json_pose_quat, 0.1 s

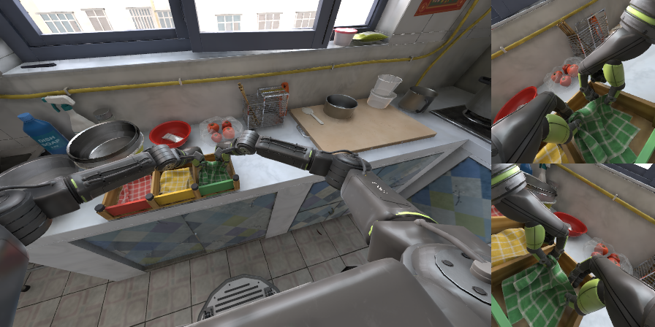R 592 -44 72, 3 23 -97, 93 35 11, 15, tips 15 31 124, 23 61 125, 6 62 125, -10 41 64, -22 40 58. L 592 39 74, 3 -23 -97, -93 34 -11, 0, tips 23 -48 121, 17 -60 126, 6 -46 120, -10 -43 56, -22 -42 51. Base. Head -15 48. Camera 100 -20 603, 64 -17 -74, -26 -97 0
{"right": {"position": [0.592, -0.044, 0.072], "rotation": [0.051, -0.562, -0.819, -0.103], "gripper": 0.015, "thumb": [0.015, 0.031, 0.124], "index": [0.023, 0.061, 0.125], "middle": [0.006, 0.062, 0.125], "ring": [-0.010, 0.041, 0.064], "little": [-0.022, 0.040, 0.058]}, "left": {"position": [0.592, 0.039, 0.074], "rotation": [0.051, 0.565, -0.817, 0.103], "gripper": 0.000, "thumb": [0.023, -0.048, 0.121], "index": [0.017, -0.060, 0.126], "middle": [0.006, -0.046, 0.120], "ring": [-0.010, -0.043, 0.056], "little": [-0.022, -0.042, 0.051]}, "base": [0.000, 0.000, 0.000], "head": [-0.262, 0.837]}

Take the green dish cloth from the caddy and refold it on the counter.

{"right": {"position": [0.592, -0.044, 0.076], "gripper": 0.022, "thumb": [0.015, 0.028, 0.124], "index": [0.024, 0.066, 0.125], "middle": [0.006, 0.065, 0.125], "ring": [-0.010, 0.041, 0.065]}, "left": {"thumb": [0.020, -0.071, 0.108], "index": [0.020, -0.037, 0.117], "middle": [0.005, -0.040, 0.117], "ring": [-0.011, -0.043, 0.056], "little": [-0.021, -0.041, 0.052]}, "head": [-0.264, 0.837]}
